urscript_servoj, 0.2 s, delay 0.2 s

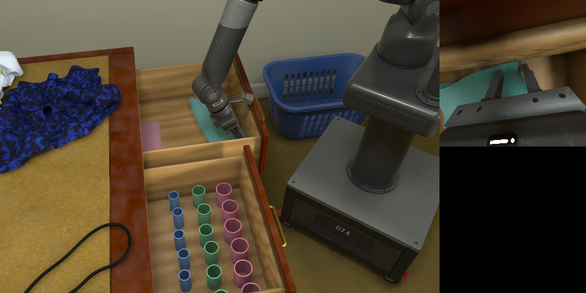R joints -36 67 14 91 -19 52 11, 398 354 37, -29 -34 -90, -76 65 0, 42. Camera -87 1171 977, 39 -57 -73, -83 -56 0
servoj([-0.6309, 1.1618, 0.2396, 1.5854, -0.3334, 0.9050, 0.1833])
rq_move(158)

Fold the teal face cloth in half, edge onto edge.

servoj([-0.6184, 1.1477, 0.2450, 1.4949, -0.3501, 0.9545, 0.1254])
rq_move(145)
